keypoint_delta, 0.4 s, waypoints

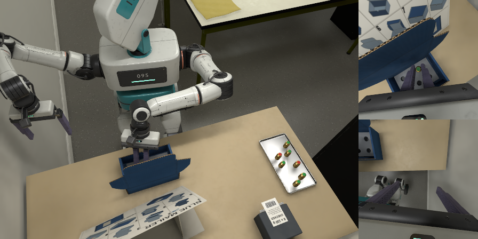R -469 852 493, 0 100 0, -99 0 -15, 128. L -127 937 388, -4 91 -41, -100 0 9, 20. Base. Camera 1057, 1 84 55, 100 -2 0

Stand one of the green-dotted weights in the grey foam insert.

R500500500500499500500500500 L481512489506499499490499499 B500500500
